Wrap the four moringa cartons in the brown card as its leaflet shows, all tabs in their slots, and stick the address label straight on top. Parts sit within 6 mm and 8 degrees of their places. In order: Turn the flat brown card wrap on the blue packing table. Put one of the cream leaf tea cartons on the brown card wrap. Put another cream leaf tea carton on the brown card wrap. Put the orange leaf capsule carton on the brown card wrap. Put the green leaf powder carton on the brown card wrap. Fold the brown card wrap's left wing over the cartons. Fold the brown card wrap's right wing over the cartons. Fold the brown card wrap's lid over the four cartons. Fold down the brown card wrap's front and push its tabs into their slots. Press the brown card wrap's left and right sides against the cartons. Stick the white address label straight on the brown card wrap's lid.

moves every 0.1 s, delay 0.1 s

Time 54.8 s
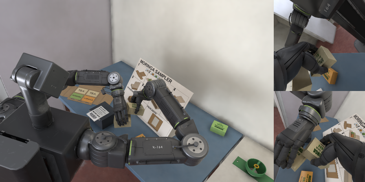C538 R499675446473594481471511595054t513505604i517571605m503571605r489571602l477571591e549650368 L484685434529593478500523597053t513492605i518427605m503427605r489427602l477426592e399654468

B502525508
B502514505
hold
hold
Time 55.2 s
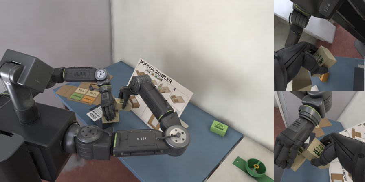C538 R488675451473594481469511594054t513505604i517571605m503571605r489571602l477571591e542650373 L473685439530593479498523597053t513492605i518427605m503427605r489427602l477426592e390654471

hold
hold
hold
hold
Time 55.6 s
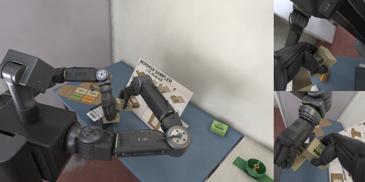C538 R489675451473594481469510595054t513505604i517571605m503571605r489571602l477571591e543650373 L475685439530593479498523597053t513492605i518427605m503427605r489427602l477426592e390654471

hold
hold
hold
hold
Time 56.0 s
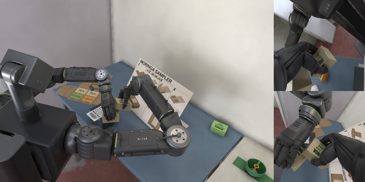C538 R489676451473594481469510595054t513505604i517571605m503571605r489571602l477571591e543650373 L475685439530593479498523597053t513492605i518427605m503427605r489427602l477426592e390654471

R484506517502504498500 L480500496502500498500
R471512534503508495500 L462501493503499495500
R459517547505511494500 L448501492504499494500e441502511
R455519552506512493500e482506564 L443502491504498493500e439503507
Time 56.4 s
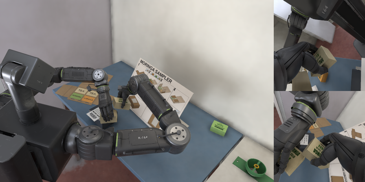C538 R485678458475595484474510596054t513505604i517571605m503571605r489571602l477571591e541652385 L468686438533593481498520598053t513492605i518427605m503427605r489427602l477426592e379655474

R454519552506512493500e476505565 L442502490504499494500e439503503
R455519551506512493500e471503565 L443502488504499494500i499510500m501505499e438502498
R455520551507513493500 L443502489503499494500e437503494
R455520552507513493500 L446502490503499494500e441504490
